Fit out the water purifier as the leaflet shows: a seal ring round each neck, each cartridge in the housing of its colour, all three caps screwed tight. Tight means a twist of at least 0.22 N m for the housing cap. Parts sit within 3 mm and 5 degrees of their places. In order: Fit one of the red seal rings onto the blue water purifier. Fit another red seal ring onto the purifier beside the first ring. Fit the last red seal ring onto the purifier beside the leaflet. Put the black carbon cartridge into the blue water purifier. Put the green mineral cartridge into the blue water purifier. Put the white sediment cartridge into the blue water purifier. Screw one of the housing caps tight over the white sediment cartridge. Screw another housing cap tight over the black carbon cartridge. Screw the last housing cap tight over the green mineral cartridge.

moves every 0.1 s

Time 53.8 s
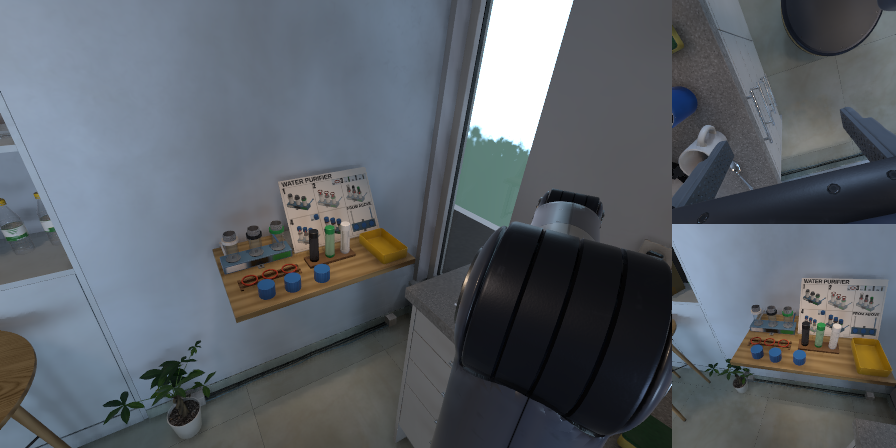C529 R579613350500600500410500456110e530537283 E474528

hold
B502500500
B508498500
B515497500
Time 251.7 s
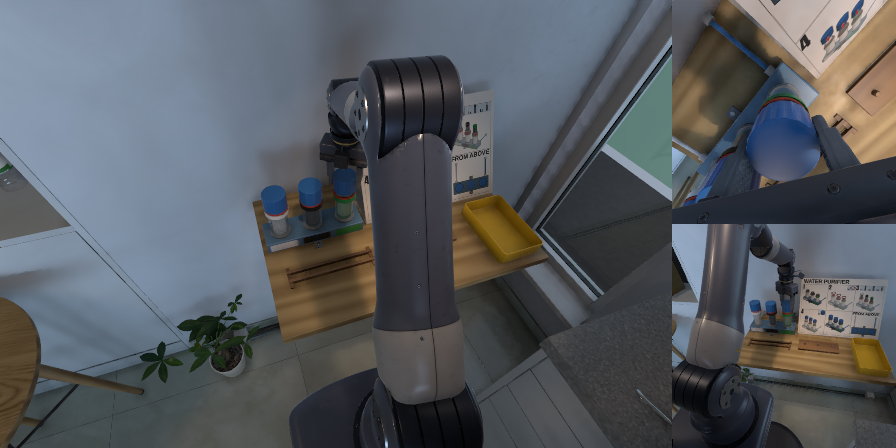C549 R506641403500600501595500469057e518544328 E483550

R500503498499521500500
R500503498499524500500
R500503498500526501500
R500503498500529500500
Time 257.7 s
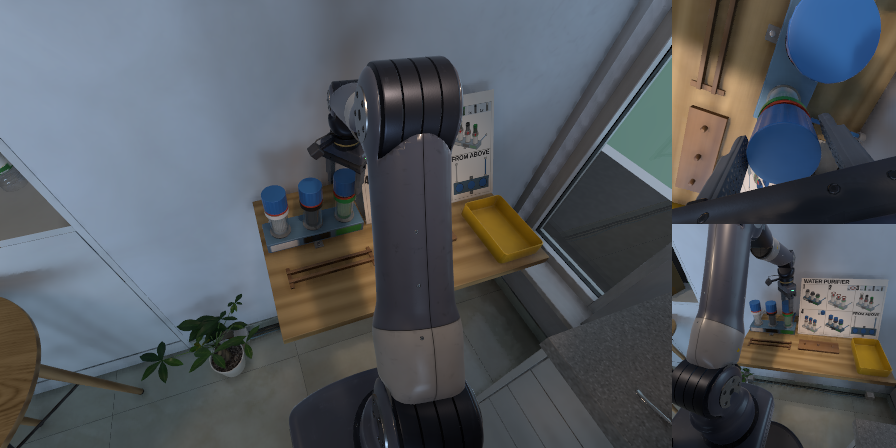C549 R506642403500600500413500550070e518545328 E483550

R501499499500449500500
R501499499500449500500
R501499499500450500500
R500500499500449500500
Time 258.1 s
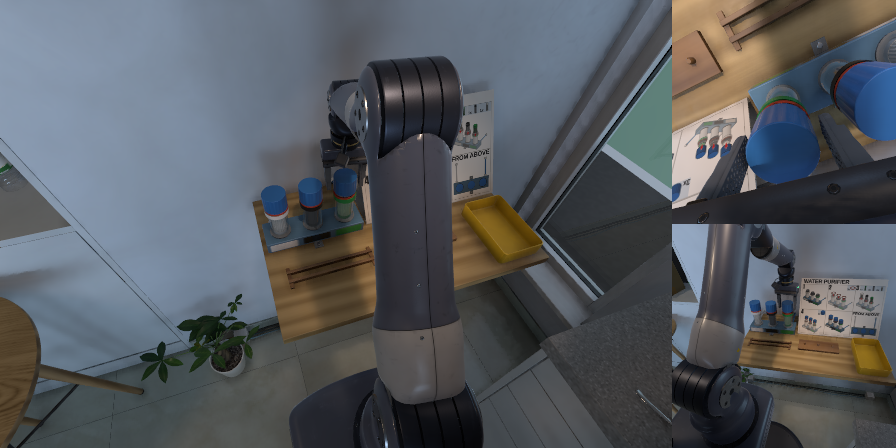C549 R506641403500600500403500475070e518545328 E483550

R501500499500449500500
R501499499500448500500
R501499499500449500500
R500499499501449500500
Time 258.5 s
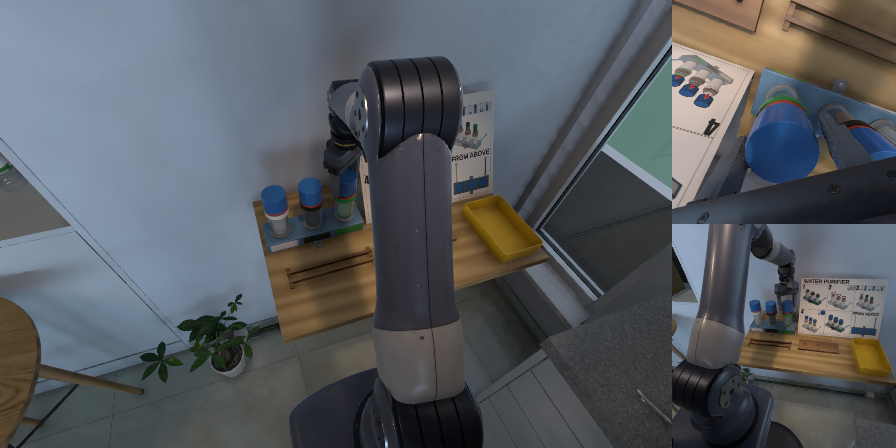C549 R506642403500600500449500414070e518545328 E483550

R500499499501449500500
R501499499500448500500
R501500499500449500500
R500500499500449500500
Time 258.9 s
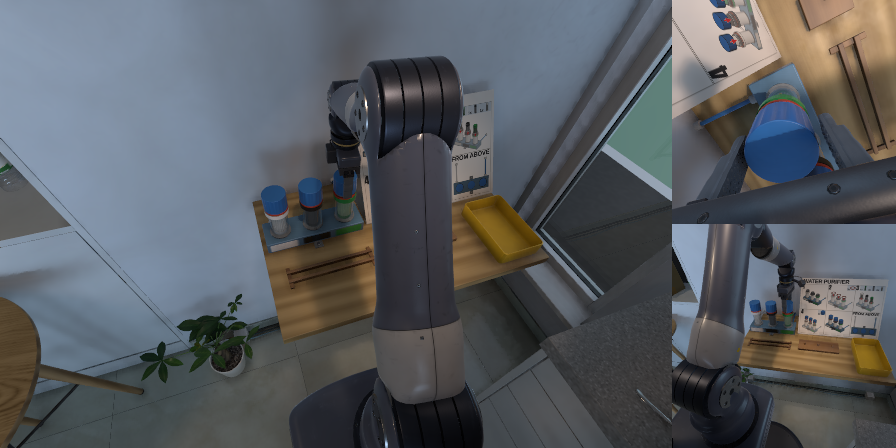C549 R506642403500600500525500403070e518545328 E483550

R500499499500449500500
R501499499500450500500
R501499499501449500500
R501499499501449500500
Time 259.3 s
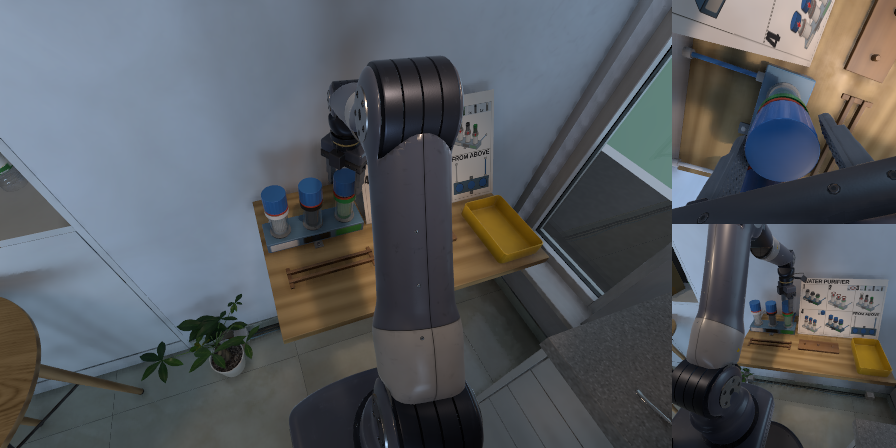C549 R506641403500600500585500448070e518545328 E483550

R500499499500448500500
R500500499500460500500
R500500499500482500500
hold
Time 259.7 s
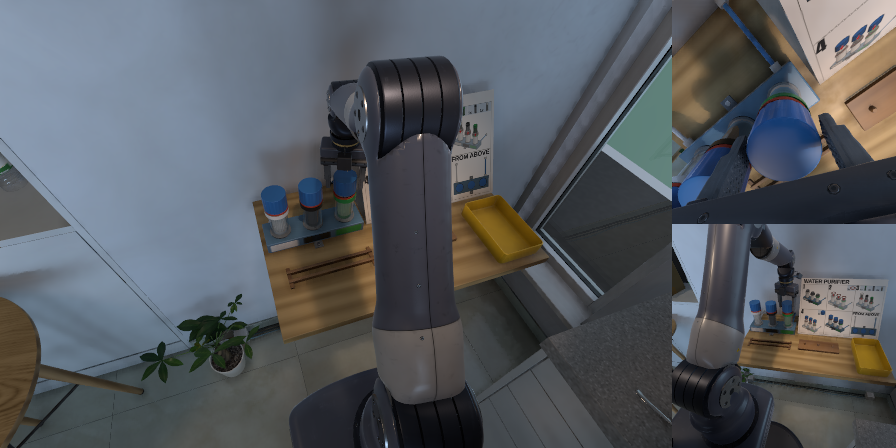C549 R506642403500600500600500491070e518545328 E483550

R501499500500500500500
hold
hold
hold
R501499499500500500496
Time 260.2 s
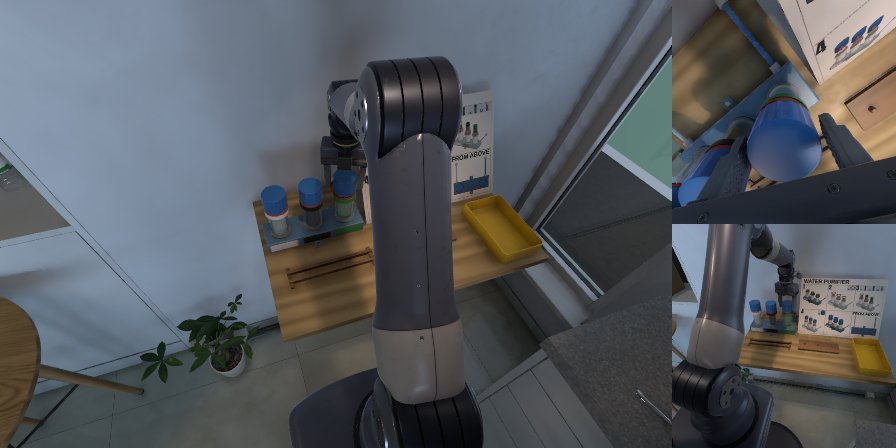C549 R506642403500600500600500491070e518545328 E483550

hold
R501499500500500500496
hold
R501500499500500500496
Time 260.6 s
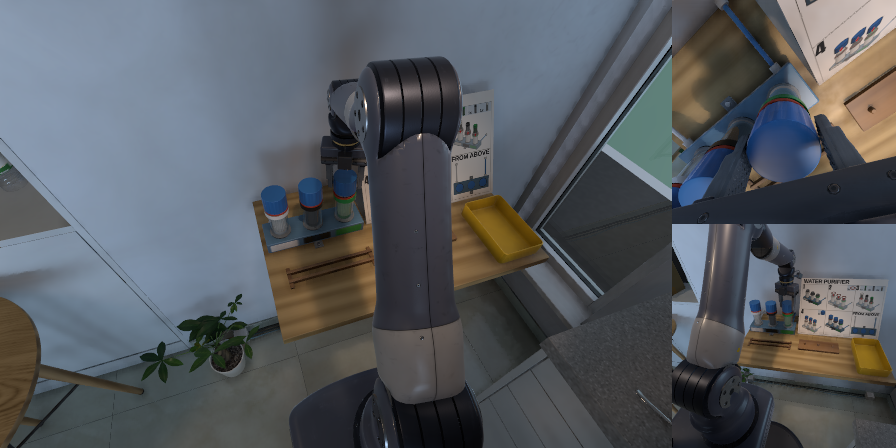C549 R506641403500600500600500491062e518545328 E483550

hold
R501499499501500501496
hold
R501499499500501500496
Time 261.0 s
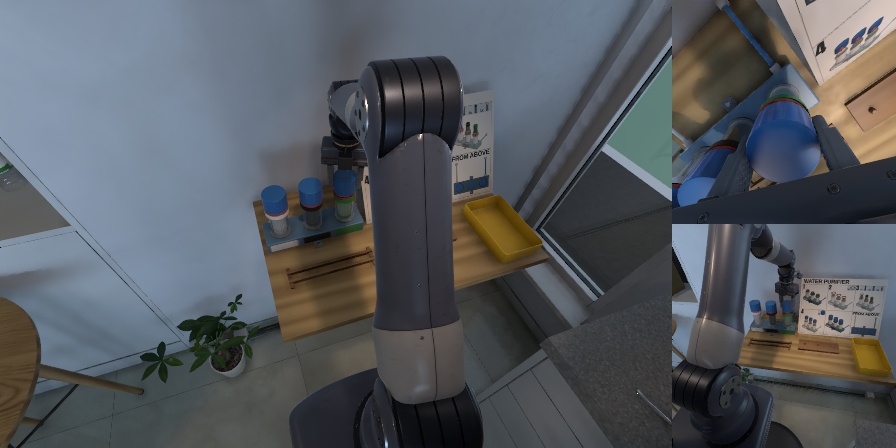C549 R506642403500600501600500491057e518545328 E483550

R501500499500508500500
R501500499500516500500
R501501499500525500500
R501500499500533500500
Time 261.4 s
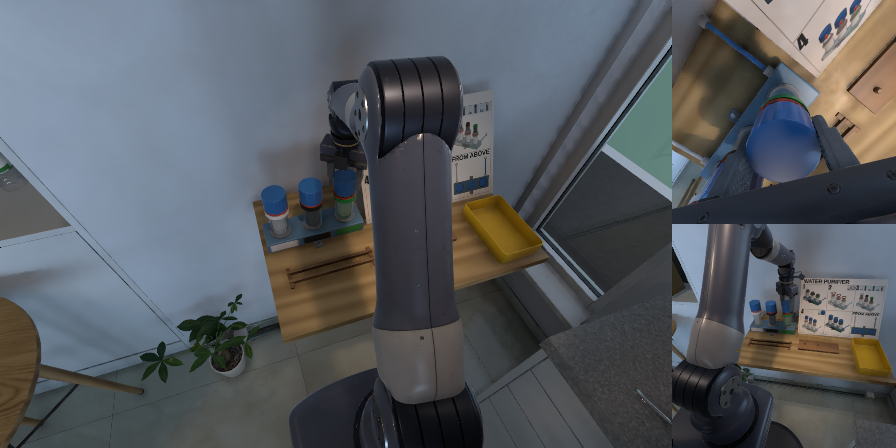C549 R506642403500600501593500462057e518545328 E483550

R501500499500540500500
R501500499500546500500
R501500499500548500500
R501500499500549500500
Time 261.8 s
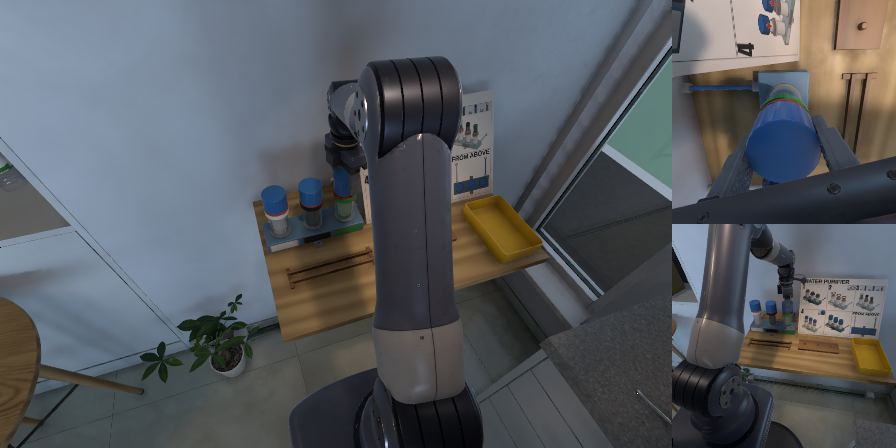C549 R506642403500600500547500412057e518545328 E483550

R501500499500548501500
R501500499500548501500
R501500499500549500500
R501500498500548500500
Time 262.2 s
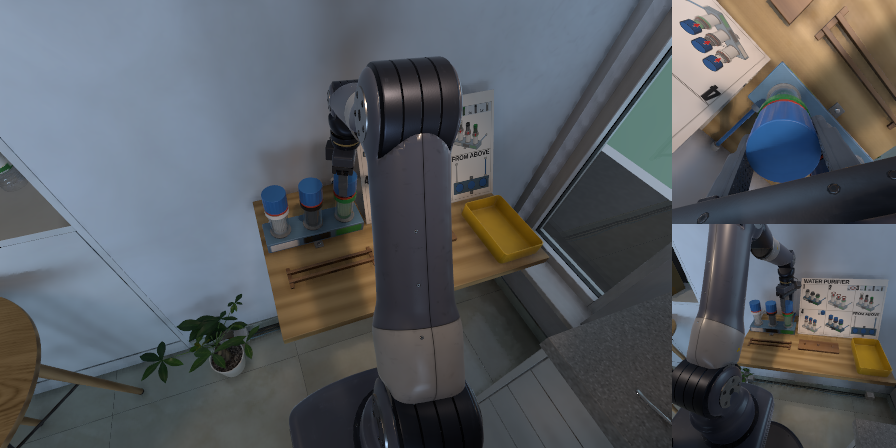C549 R506642403500600500484500401057e518545328 E483550

R501500498500548500500
R501500498500548500500
R501500498500549500500
R501499498500549500500
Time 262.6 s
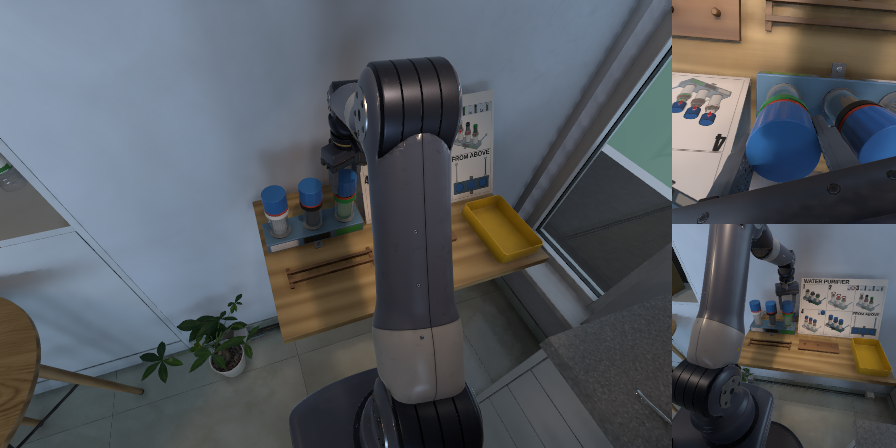C549 R506642403500600500416500445057e518545328 E483550

R501499498500548500500
R501499498500548500500
R501499498500548500500
R501499498500549500500
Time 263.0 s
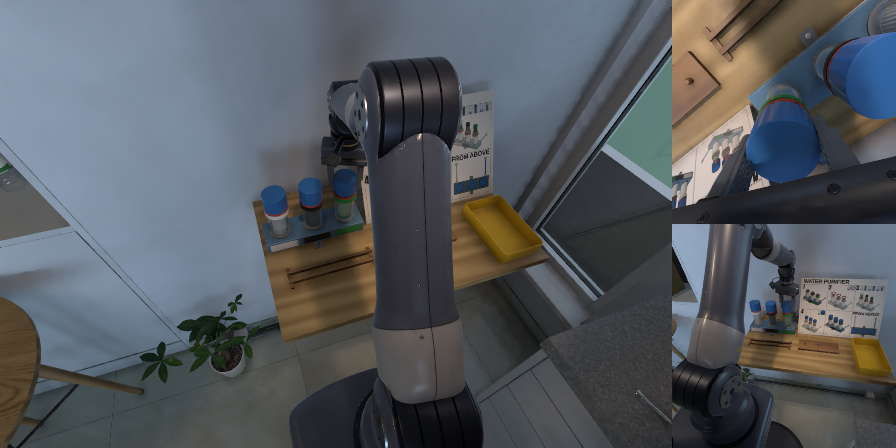C549 R506642403500600500401500516057e518545328 E483550

R501499498500548500500
R501499498500548500500
R500499498500549500500
R500499498500548500500
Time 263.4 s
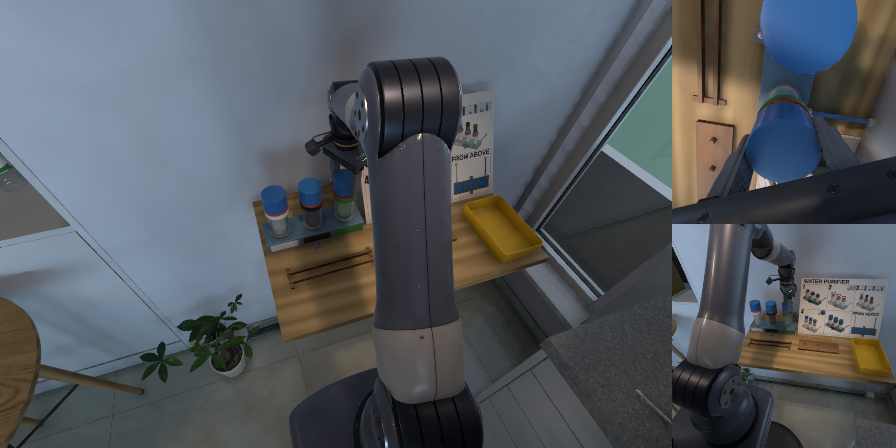C549 R506642403500600500431500572057e518545328 E483550

R500499498500549500500
R500499498500548500500
R500498498500548500500
R500498498500548500500
